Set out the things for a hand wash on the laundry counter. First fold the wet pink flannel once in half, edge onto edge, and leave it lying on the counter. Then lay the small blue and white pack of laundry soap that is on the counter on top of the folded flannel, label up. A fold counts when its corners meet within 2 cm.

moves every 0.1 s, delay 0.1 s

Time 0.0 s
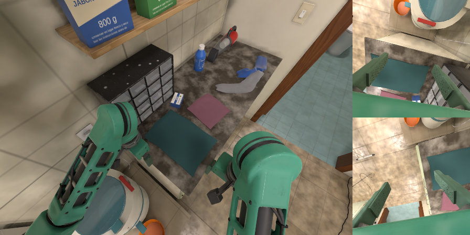C558 R542627267500600500422500563104e525600181 L470639294500600500423500563104e422612221

hold
B501499502
B504495507
B509490514
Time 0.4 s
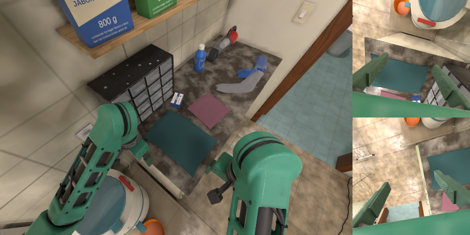C558 R542627267500600500422500563104e525600181 L470639294500600500423500563104e422612220

B514485521
B519481527
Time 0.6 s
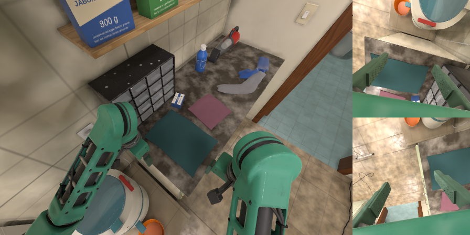C558 R542627267500600500422500563104e526600182 L470639294500600500423500563104e423612220

B523476534
B527472540
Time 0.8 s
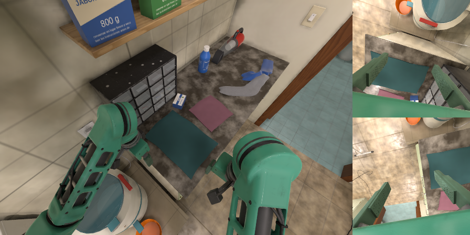C558 R542627267500600500422500563104e527600182 L470639294500600500423500563104e423612220

B531469546
B535465551
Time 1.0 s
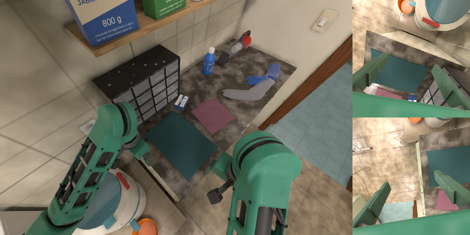C558 R542627267500600500422500563104e528600182 L470639294500600500423500563104e424612220

B539462556
B541459560
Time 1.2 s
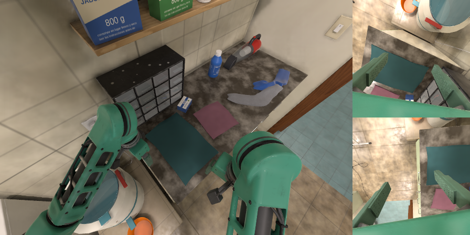C558 R542627267500600500422500563104e528600182 L470639294500600500423500563104e424612220

B544457565
B547455568
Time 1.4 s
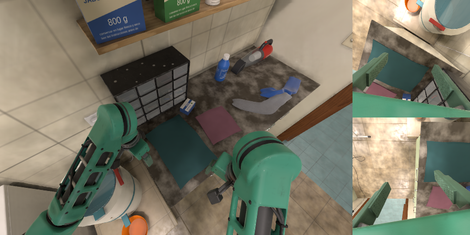C558 R542627267500600500422500563104e525600181 L470639294500600500423500563104e422612221

B549453569
B551451572
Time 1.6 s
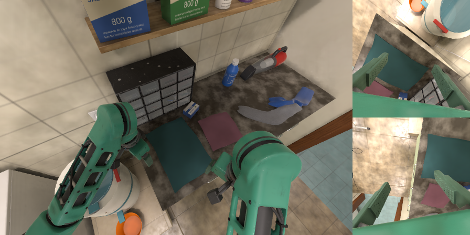C558 R542627267500600500422500563104e529600183 L470639294500600500423500563104e425612219

B551451574
B551451574
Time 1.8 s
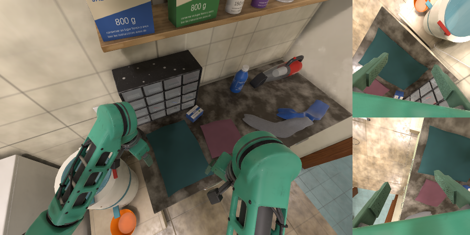C558 R542627267500600500422500563104e529600183 L470639293500600500423500563104e425612219

B551451574
B552451574
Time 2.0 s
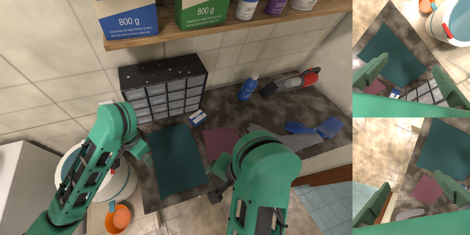C558 R542627267500600500422500563104e529600183 L470639294500600500423500563104e425612219

B551451573
B550452572
